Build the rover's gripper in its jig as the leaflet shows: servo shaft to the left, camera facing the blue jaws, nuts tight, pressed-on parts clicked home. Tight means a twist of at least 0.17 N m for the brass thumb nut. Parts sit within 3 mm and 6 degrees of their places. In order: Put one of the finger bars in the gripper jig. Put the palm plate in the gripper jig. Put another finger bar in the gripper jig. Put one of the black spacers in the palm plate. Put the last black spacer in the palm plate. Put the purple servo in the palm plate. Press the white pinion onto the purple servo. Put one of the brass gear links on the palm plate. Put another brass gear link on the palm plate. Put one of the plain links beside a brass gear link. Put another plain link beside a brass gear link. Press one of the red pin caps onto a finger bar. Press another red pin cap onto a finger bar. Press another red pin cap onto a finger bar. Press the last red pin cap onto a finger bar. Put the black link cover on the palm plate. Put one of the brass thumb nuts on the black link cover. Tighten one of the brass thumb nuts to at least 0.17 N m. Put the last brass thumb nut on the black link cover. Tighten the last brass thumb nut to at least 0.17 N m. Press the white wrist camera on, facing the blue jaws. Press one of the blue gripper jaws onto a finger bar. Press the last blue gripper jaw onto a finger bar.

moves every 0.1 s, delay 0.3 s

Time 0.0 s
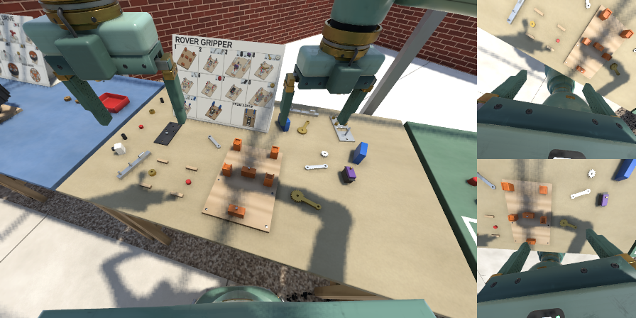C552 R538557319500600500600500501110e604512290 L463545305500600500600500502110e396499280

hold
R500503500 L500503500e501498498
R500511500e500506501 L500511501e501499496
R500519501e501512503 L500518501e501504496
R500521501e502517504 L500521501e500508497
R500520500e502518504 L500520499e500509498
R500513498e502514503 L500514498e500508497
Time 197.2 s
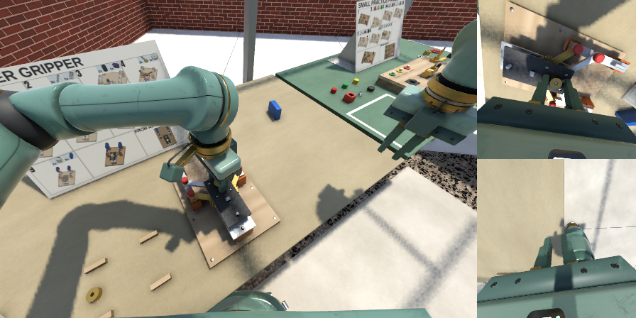C552 R584573311500600500566500425019e632525257 L489589302500600500430499572030e417542302

L499499499500443499500
L499499499500442500500
L500499499500442500500
L501499500500443500500e503481498
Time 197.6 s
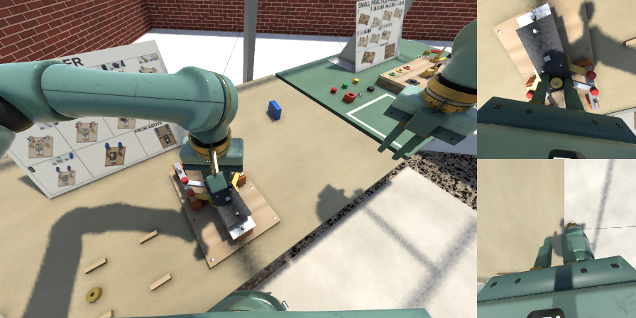C552 R584573311500600500566500425019e632525257 L489589302500600500400500493030e417532301

L500499500500443500500
L500499500500443500500
L500499499500443500500
L500500499499442500500
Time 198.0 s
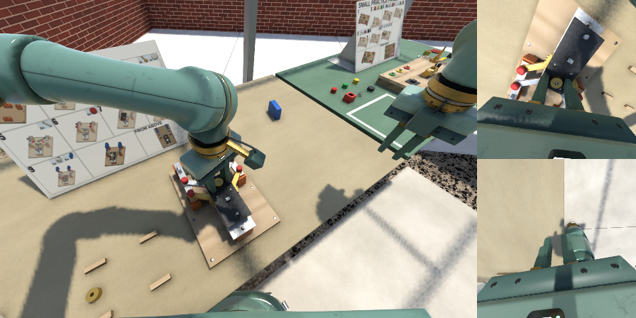C552 R584572311500600500566500425019e632525257 L489588302500600500441500419030e417522300

L500500500500443500500
L500499500500443500500
L500499499500443500500
L500499499500443500500
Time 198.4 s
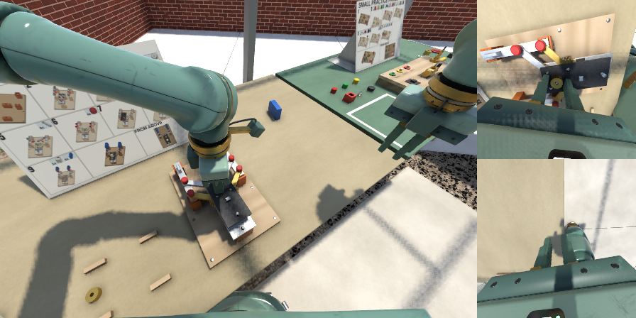C552 R584572311500600500566500425019e632525257 L489588302500600500525500403030e420513298

L500499499500443499500
L500499499500443499500
L500499499500443500500
L500499500500444500500
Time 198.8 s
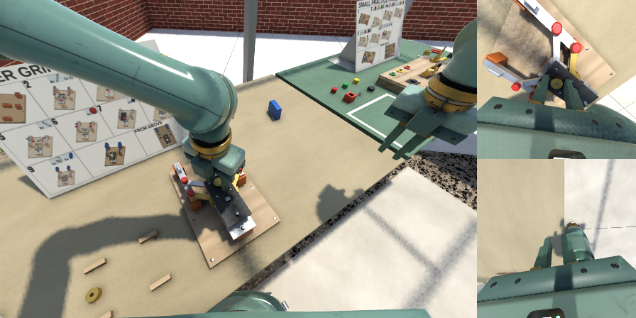C552 R584572311500600500566500425019e632525257 L489588301500600500590500456030e424502295

L500499500500444500500
L499499499500443500500
L500500499500442500500
L500500499500442500500
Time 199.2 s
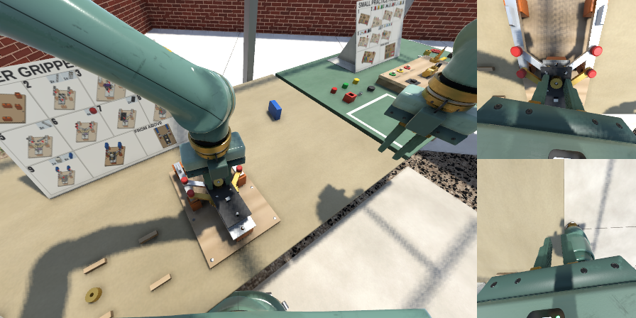C552 R584572311500600500566500425019e632525257 L489588301500600500587500550030e432490289

L500499500500445500500
L500499500500453500500e525484483
L500499499500464500480
L500499499500480500500
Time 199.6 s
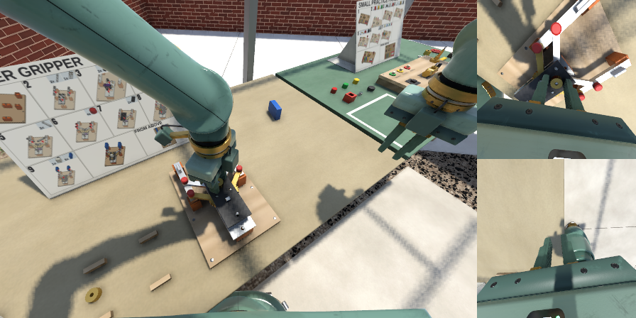C552 R584572311500600500566500425019e632525257 L489588301500600500527500596030e440483284

hold
hold
hold
hold
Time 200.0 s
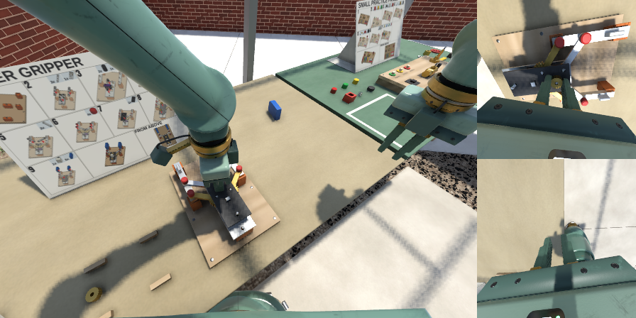C552 R584573311500600500566500425019e632525257 L489588301500600500483500598020e449478277

hold
hold
L499499499
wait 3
L499499500501514500500e497501502
L499500499500530500500e485507510
L500500499500543500500e473515518
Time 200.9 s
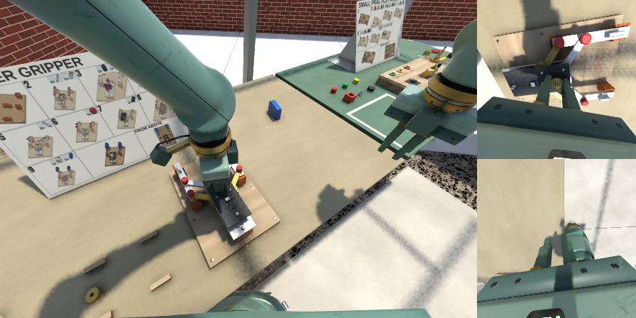C552 R584573311500600500566500425019e632525257 L489588301500600500483500599020e449478277

L500500499500552500500
L500500499500556500500
L500500499499556500500e469527522
L500500499499557500500
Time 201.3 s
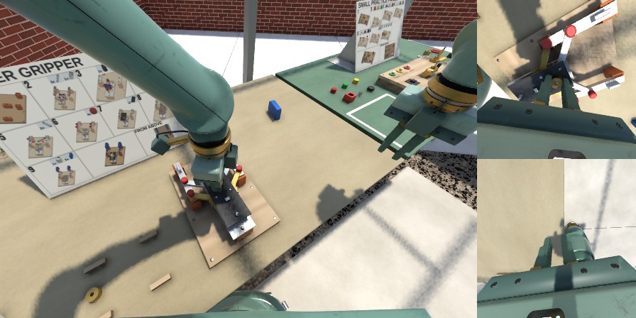C552 R584573311500600500566500425019e632525257 L489588301500600500523500597020e443481281

L500500500499556499500
L500500499500556500500
L500500499500556500500
L500500499500556500500
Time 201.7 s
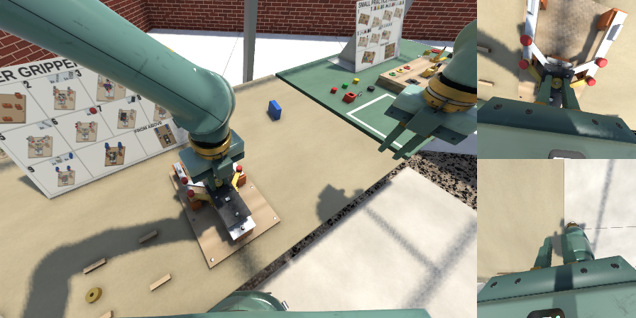C552 R584572311500600500566500425019e632525257 L489588301500600500589500546020e431491290

L500500499500556500500
L500500499499556500500
L500500499499556500500
L500500499500556500500
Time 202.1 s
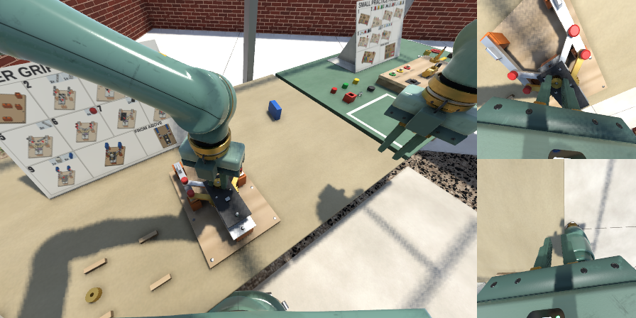C552 R584572311500600500566500425019e632525257 L489588301500600500593500463020e424502295

L500500499500557500500
L500500499500556500500
L500500499500556500500
L500500499500557500500
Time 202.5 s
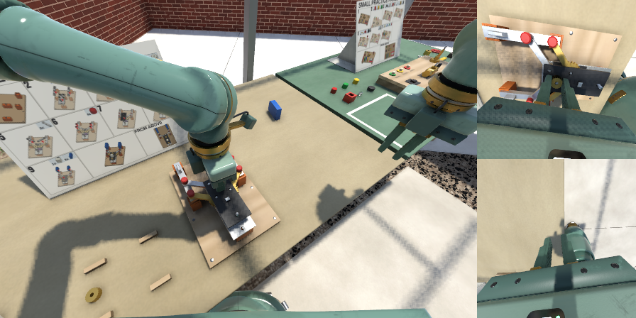C552 R584573311500600500566500425019e632525257 L489588301500600500533500405020e420512298

L500500499500556500500
L500500499500557500500
L500500499500556500500
L500500499500556500500
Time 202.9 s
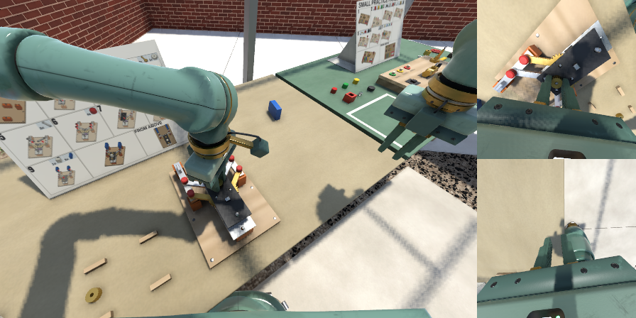C552 R584573311500600500566500425019e632525257 L489588301500600500450500413020e418522300

L500500499500557500500
L500500499500557500500
L500500499500556500500
L500500499500557500500
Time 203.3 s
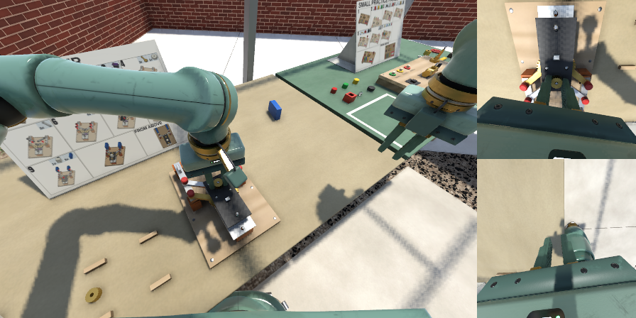C552 R584573311500600500566500425019e632525257 L489588301500600500402500481020e417531301

L500500499500557500500
L500500499500557500500
L500500499500557500500
L500500500500558500500e505525498
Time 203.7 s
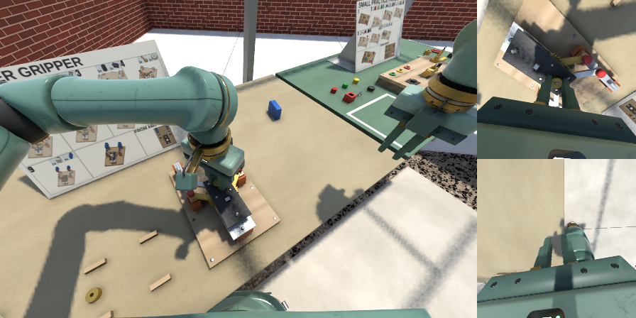C552 R584573311500600500566500425019e632525257 L489588301500600500421500562020e417540302

L500500499500555500500
L500501499500547500500
L500501499500537501500
L500501499499522501500
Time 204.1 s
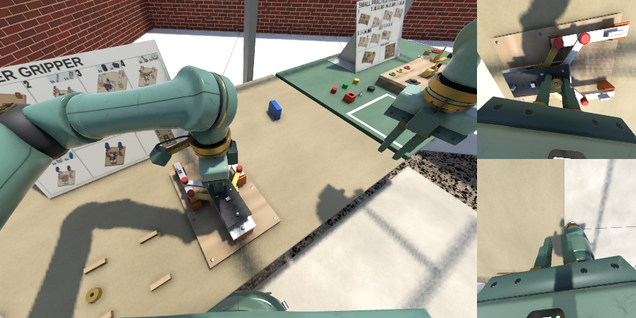C552 R584573311500600500566500425019e632525257 L489588301500600500496500600021e418549301

hold
L500500499500501500500
hold
L500500499500501500500
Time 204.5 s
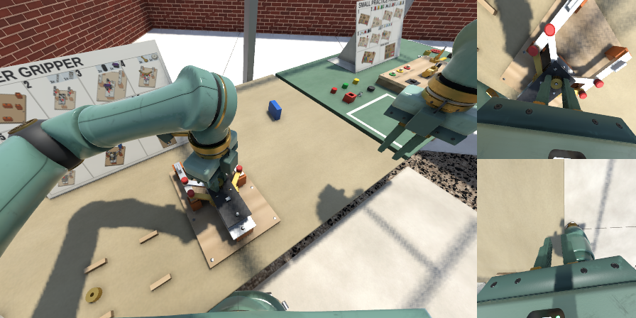C552 R584573311500600500566500425019e632525257 L489588301500600500548500588021e420555300

L500500499500508500500
L500500499500515500500
L500500499500511500500
hold
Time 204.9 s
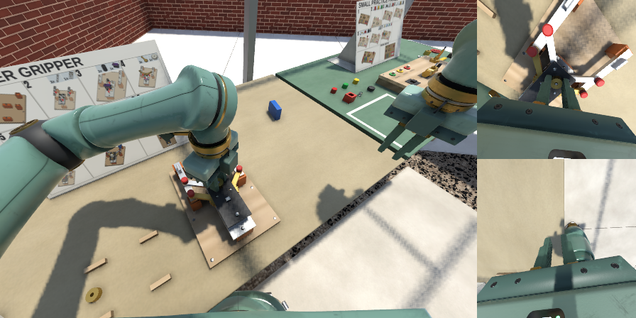C552 R584573311500600500566500425019e632525257 L489589301500600500551500586021e420555300

hold
L500500499500500500514
L500500499500500500509
hold
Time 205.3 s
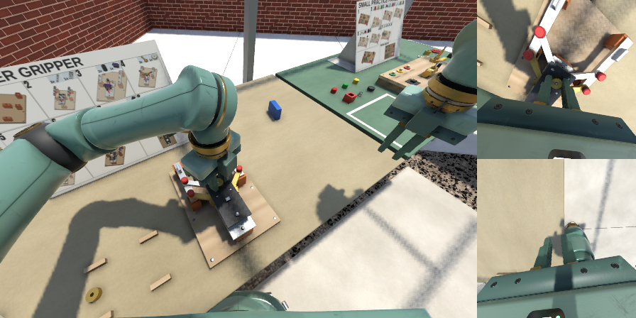C552 R584573311500600500566500425019e632525257 L489589301500600500562500579020e420556300

hold
hold
hold
L499486500
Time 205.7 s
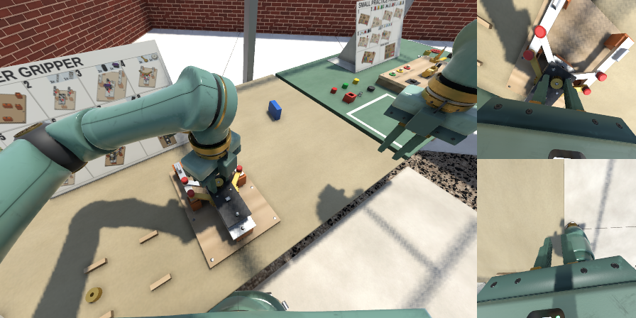C552 R584573311500600500566500425019e632525257 L489589301500600500562500579029e420556300

L499474500
L500473500e501478504
L500477500
L500482499
L500487499
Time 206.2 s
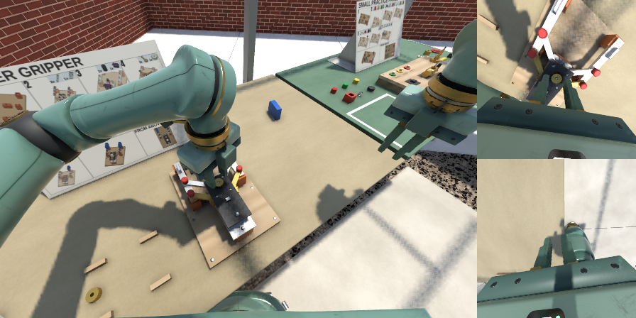C552 R584573311500600500566500425019e632525257 L489582301500600500562500579029e420551301

L500493499
hold
hold
hold
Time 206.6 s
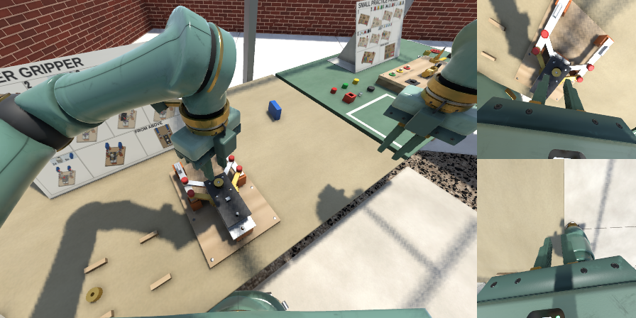C552 R584573311500600500566500425019e632525257 L489575301500600500562500579029e421544302

B500499502
B499494509
B498487519
B497480529
B497474539
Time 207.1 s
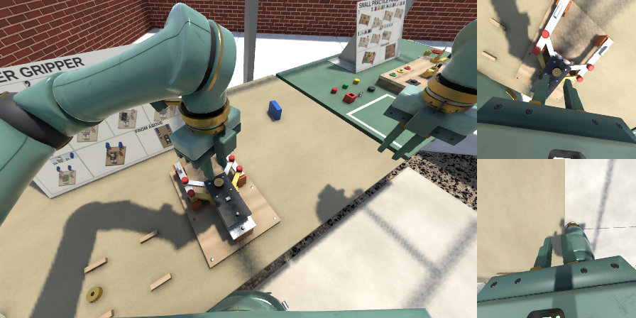C552 R584573311500600500566500425019e632525257 L489575301500600500562500579029e421543303

B497468549
B496463556
B496458563
B496453569
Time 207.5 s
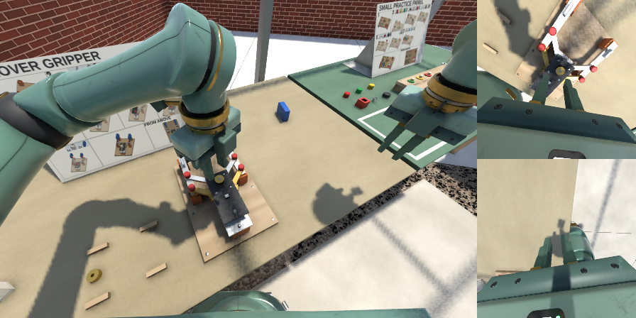C552 R584573311500600500566500425019e632525255 L489575301500600500562500579029e421544304

B495451574
B495449577
B496447578
B496447578
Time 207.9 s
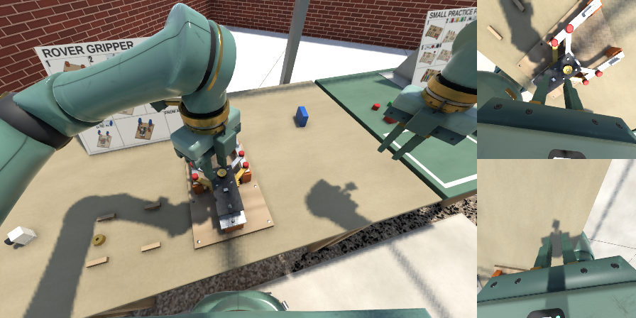C552 R584573311500600500566500425019e631525254 L489575301500600500562500579029e421544305

B496448578
B496450576
B496453571
B496456565
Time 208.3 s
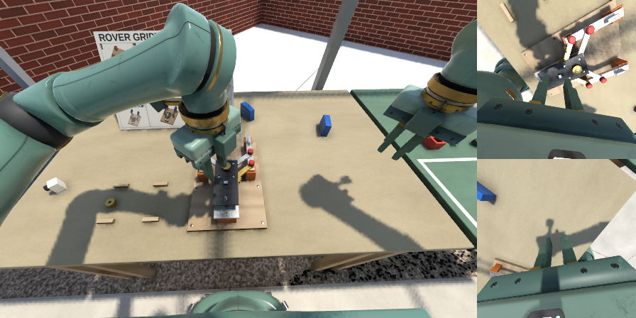C552 R584573311500600500566500425019e631525254 L489575301500600500562500579029e421544305

B496460559
B496465552
B496472543
B497478534
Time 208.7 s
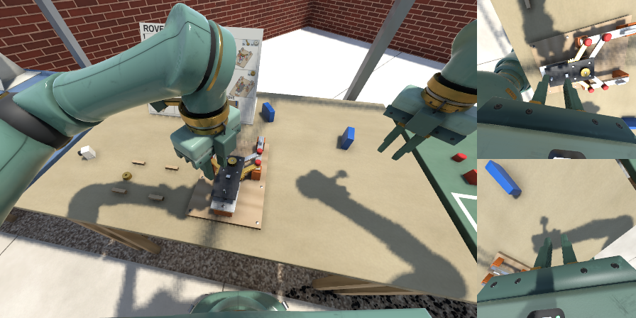C552 R584573311500600500566500425019e631525255 L489575301500600500562500579029e421544305

B498484525
B499490514
hold
hold
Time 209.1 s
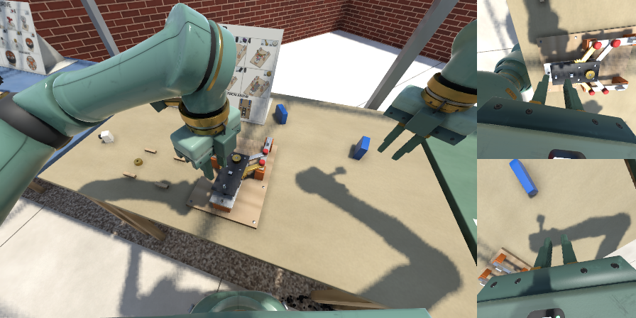C552 R584573311500600500566500425019e632525257 L489575301500600500562500579029e420543302

hold
hold
hold
L492502503500487500500
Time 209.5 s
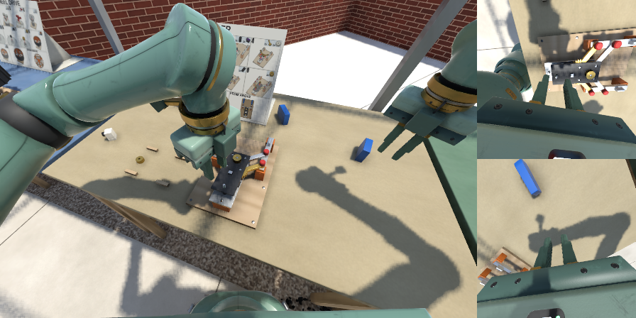C552 R584573311500600500566500425019e633525257 L489575301500600500562500579029e421543302

L483505508500474500505
L478507511500467500500
L476507512500464500500
L476507512500463500500
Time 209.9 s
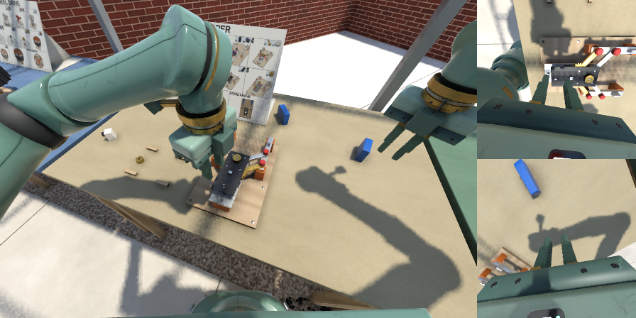C552 R584573311500600500566500425019e632525257 L486576303500600500551500586029e419543302

L476508512500463500500
L475508512500462500500
L474508512500462500500e478499488
L474508511500463500500e478500487
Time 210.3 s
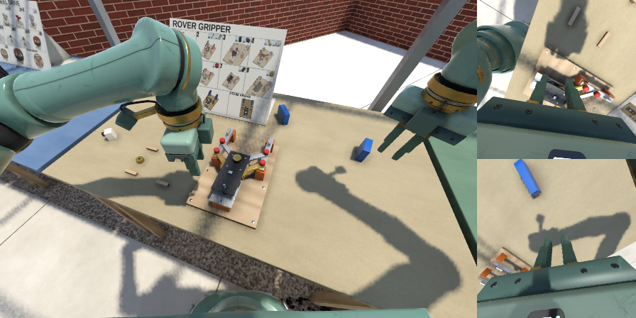C552 R584573311500600500566500425019e632525257 L477579308500600500498500600034e408541298

L475508511500463500500e481499488
L475508511501463501500
L475508511501463501504
L475508512500462500500
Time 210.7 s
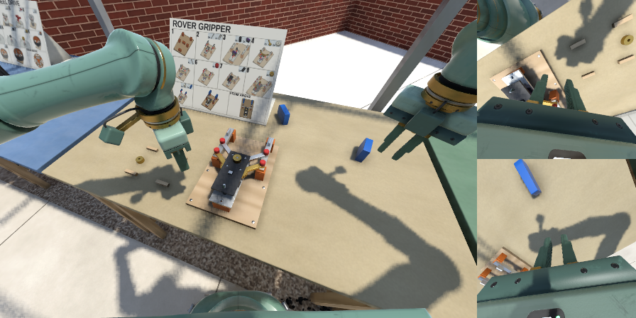C552 R584573311500600500566500425019e632525257 L464583314500600499438501578034e396540292

L475508512500463500500
L475508512500463500500
L476508511500463500500
L476507511500463500500
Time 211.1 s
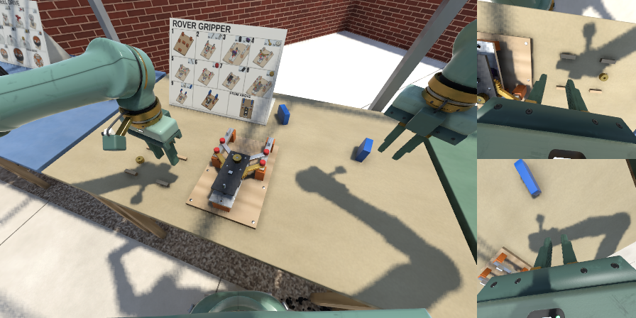C552 R584573311500600500566500425019e632525257 L454587319500600500408500538038e391539288

L476507511501462501500
L476507511501462501500
L475507511500463500504
L475508512500463500500
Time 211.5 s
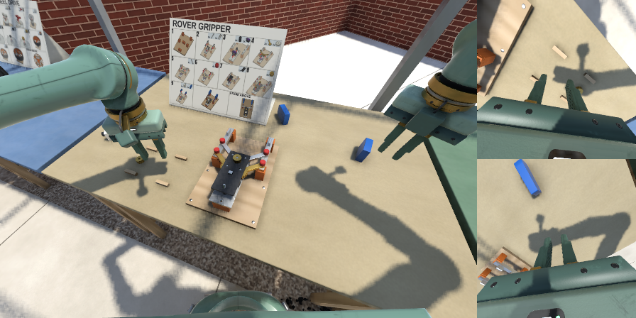C552 R584573311500600500566500425019e632525257 L444590324500600500402500482038e385539283

L475509512500463500500
L477509512500464500500
L478511510500467501500
L484513507501476501500
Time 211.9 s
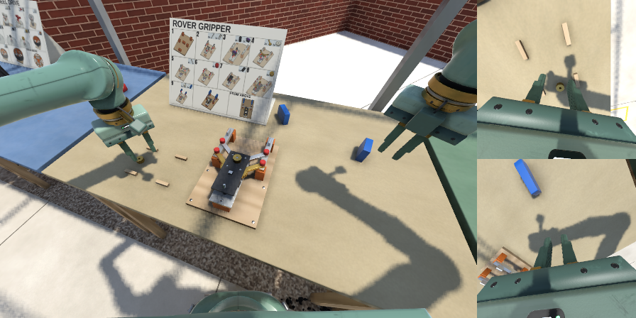C552 R584573311500600500566500425019e632525257 L433594330500600500427500431042e382538279

L490513504501486500503
L495508502500494500500
L499502500500499500495
hold
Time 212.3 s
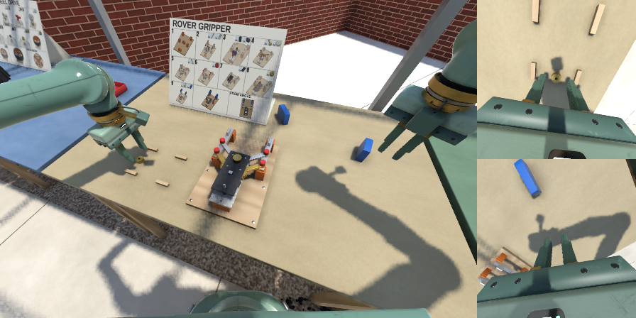C552 R584573311500600500566500425019e632525257 L425599334500600500463500407042e380539277

hold
hold
hold
L500506499
L499513499
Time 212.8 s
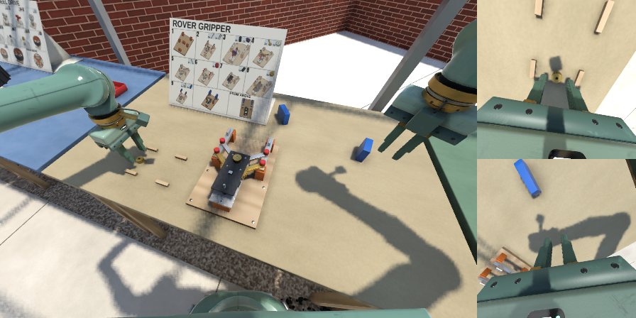C552 R584573311500600500566500425019e632525257 L424601334500600500465500406039e380540277

L499515500
L500511500
L500506499
hold
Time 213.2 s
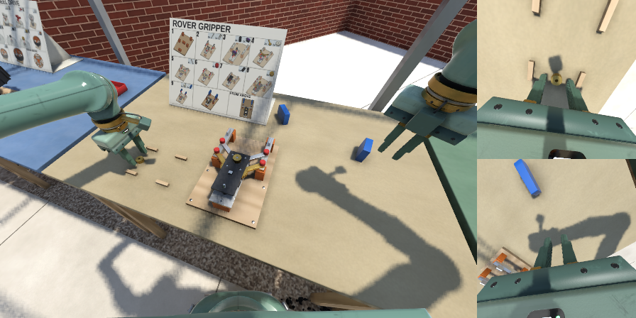C552 R584573311500600500566500425019e632525257 L424604334500600500465500406039e380541277

hold
L500499500500499500470
hold
hold
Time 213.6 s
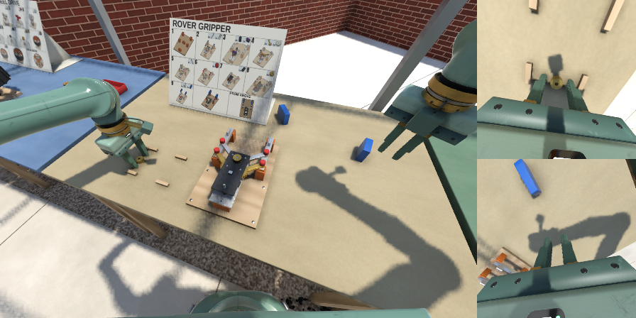C552 R584573311500600500566500425019e632525257 L424607334500600500465500406039e380543277

hold
L500498499
L500491499
L500483500
L501481500
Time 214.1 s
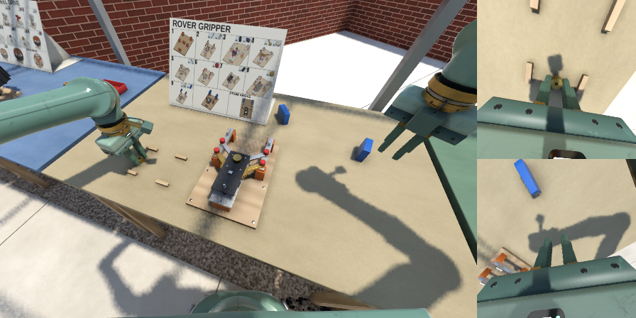C552 R584573311500600500566500425019e632525257 L424607334500600500466500406021e380543277

L501485500
L500491500
hold
hold
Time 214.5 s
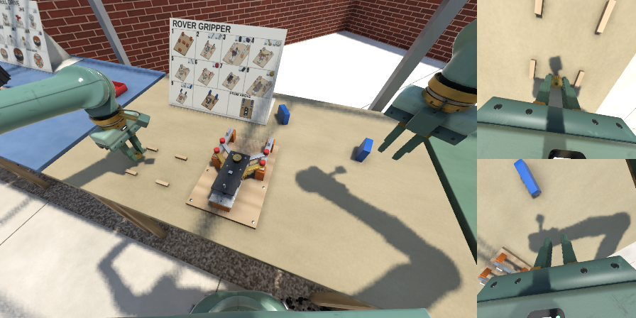C552 R584573311500600500566500425019e632525257 L424600334500600500466500406021e380540277

hold
L508494496500489500500
L516488491500477500500
L522486488500469500500
L526489487500464500500
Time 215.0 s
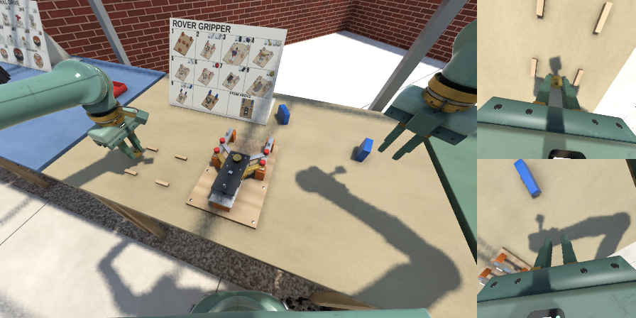C552 R584573311500600500566500425019e632525257 L424599334500600500468500405021e380539277

L527491486500463500500
L527492486499462500500
L527492486499462500500e510483509
L527493485500461500500e512480509
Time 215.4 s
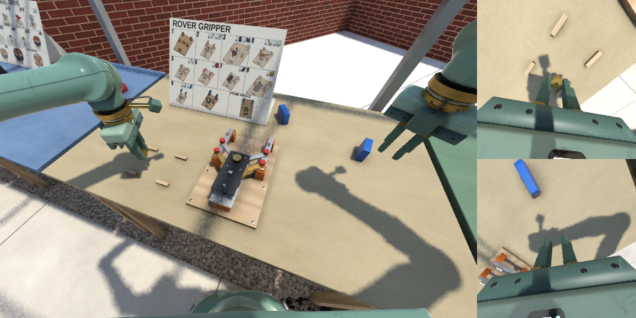C552 R584573311500600500566500425019e632525257 L434594329500600500517500401021e381535279

L527493485500462500500
L528493486500462499500
L528493487500462499500
L527492487500461499500
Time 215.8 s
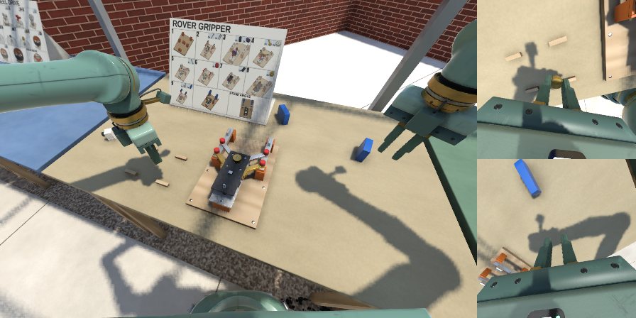C552 R584573311500600500566500425019e632525257 L446591323499600500568501427021e386528283

L527492487500461500500
L527492487500462500500
L527492487500462499500
L526493487500462499500
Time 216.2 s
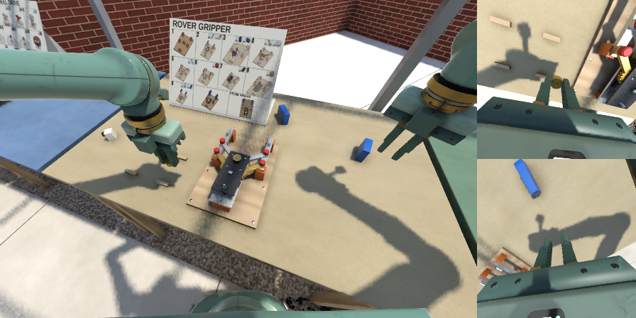C552 R584573311500600500566500425019e632525257 L458588317500600500597500477021e393520287

L527492487500461499500
L528492486500461500500
L528492487500461500500
L528492487500462499500
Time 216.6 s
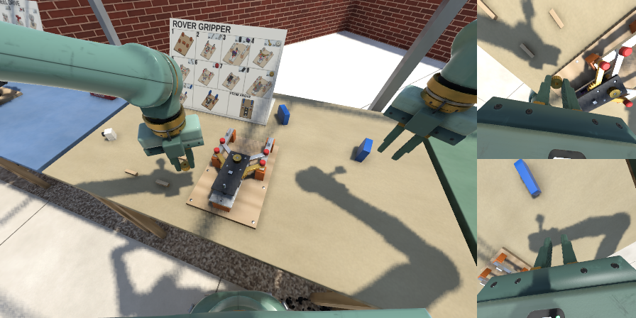C552 R584573311500600500566500425019e632525257 L470585311500600500594500534021e403510290

L527492487500462499500
L526493486500462500500e534471492
L525496486499465500500e549457479
L521499488500469500500e557454469
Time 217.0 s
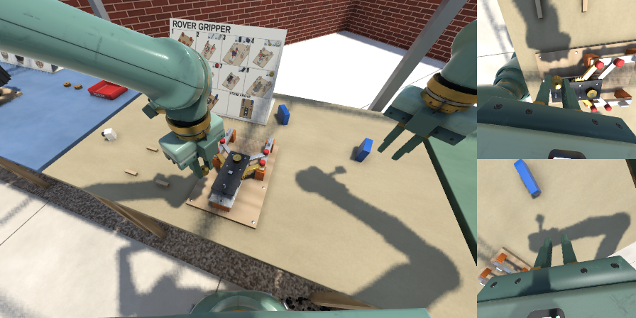C552 R584573311500600500566500425019e632525257 L482582305500600500559500581021e416499291

L513506494501480499500e542473478
L504513498501493499500e520494495
L499510500500499499500e507502502
hold
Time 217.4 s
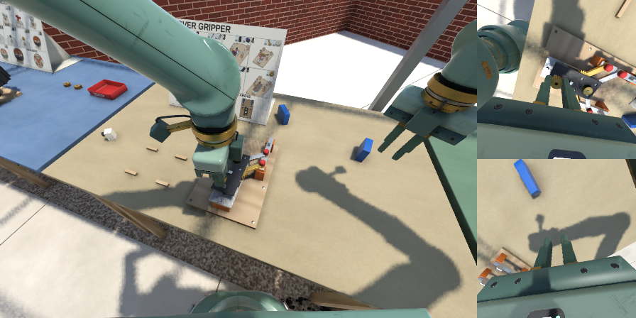C552 R584573311500600500566500425019e632525258 L492581300499600500513500599021e436482283

hold
hold
L500501498500500501500
L500503498
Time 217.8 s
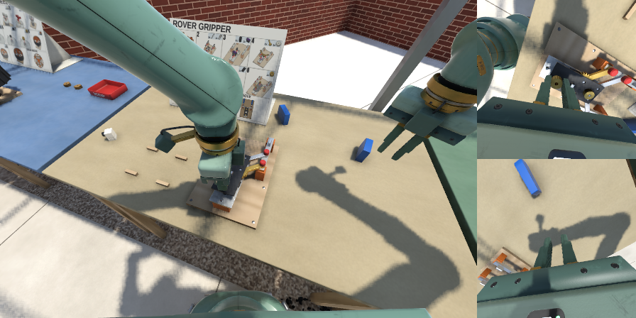C552 R584573311500600500566500425019e632525257 L492585300500600500510500599021e442481281

L500504498
L500505498
L500506499
L501508499
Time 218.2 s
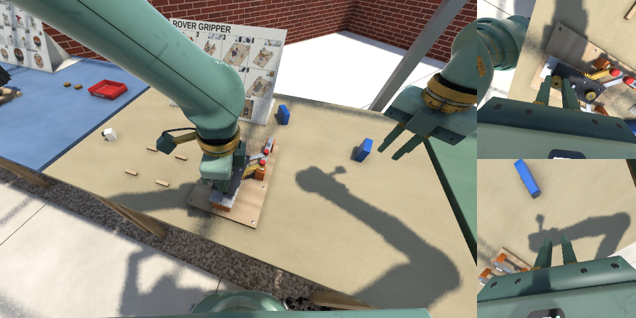C552 R584573311500600500566500425019e632525257 L493586300499600500510500599021e443481281

L501505499
hold
hold
L501501499500515500500
